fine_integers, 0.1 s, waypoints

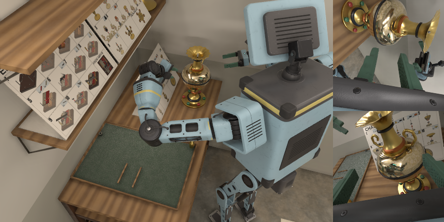R 463 -96 324, 53 81 -25, 79 -58 -20, 110. L 494 232 358, 22 -78 -59, 1 -60 80, 34. Base. Camera -439 818 1274, 58 -34 -74, -51 -86 -1
46304,-9596,32379,-18981,-7897,-13073,10959,49404,23191,35815,22076,1352,2373,3422,0,0,0

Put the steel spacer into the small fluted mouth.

46219,-9521,32339,-18981,-7908,-13085,10959,47668,26869,34494,22998,2162,3389,3810,5,-16,-8
